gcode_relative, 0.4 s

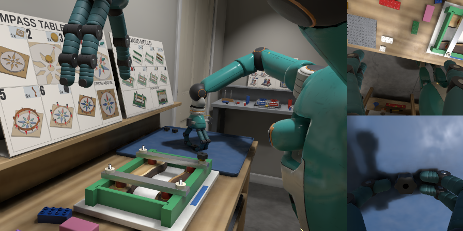R 425 -406 868, 0 0 -100, -74 67 0, 42, tips 0 -30 129, 12 29 130, -12 29 131. L 470 337 1199, 0 0 -100, 0 -100 0, 126, tips 0 75 145, 12 -74 147, -12 -74 147. Base. Camera 298 702 1218, 19 -96 -19, -98 -20 5

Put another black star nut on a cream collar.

T1 G91 G1 X0.0 Y0.0 Z0.0 A0.0 B0.0 C0.0 S31.7
T1 M100 (thumb) 0.0 4.5 0.0
T1 M100 (index) 0.0 -4.7 0.0
T1 M100 (middle) 0.0 -4.4 -0.1
